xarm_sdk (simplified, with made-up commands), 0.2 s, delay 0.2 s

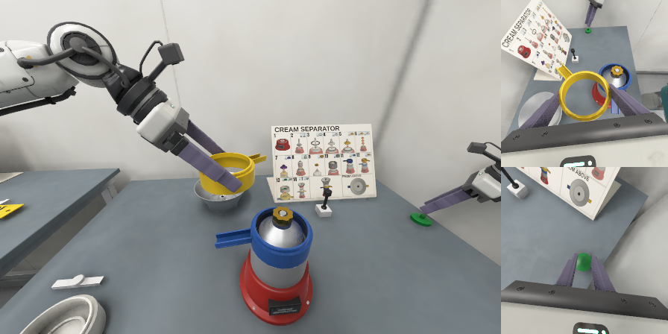R 551 -604 843, 39 23 -89, 51 -86 0, 34. L 477 28 1040, 16 -65 -74, -97 -23 0, 114. Base. Camera 161 -5 1207, 89 -5 -46, -5 -100 0
right.set_servo_cartesian([551.4, -604.3, 842.7, -179.8, -27.2, 30.3])
right.set_gripper_position(226)
left.set_servo_cartesian([477.4, 28.4, 1039.9, -179.8, -41.9, -76.7])
left.set_gripper_position(759)
base.move(0.0, 0.0, 0.0)

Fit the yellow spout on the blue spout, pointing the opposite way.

right.set_servo_cartesian([551.3, -604.2, 842.8, -179.8, -27.2, 30.3])
left.set_servo_cartesian([443.2, -11.7, 1040.0, -179.6, -41.6, -93.7])
left.set_gripper_position(720)
base.move(-0.2, 0.0, 0.0)
